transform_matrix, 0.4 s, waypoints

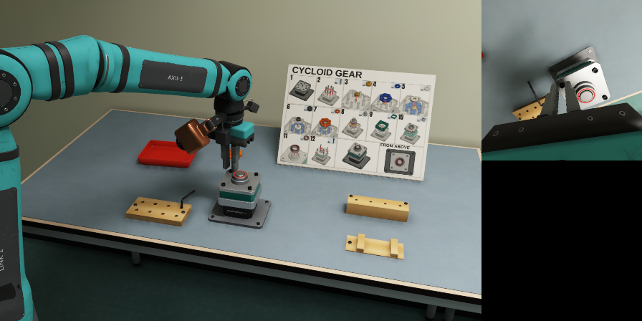R 579 -361 118, 0 0 -100, -35 -94 0, 14. Camera -499 -557 749, 86 14 -49, 15 -99 -1
matrix: 0.935 -0.354 0.000 0.579 -0.354 -0.935 0.003 -0.361 -0.001 -0.003 -1.000 0.118; gripper: 0.014

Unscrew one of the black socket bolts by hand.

matrix: 0.922 -0.388 -0.001 0.579 -0.388 -0.922 0.004 -0.362 -0.003 -0.003 -1.000 0.109
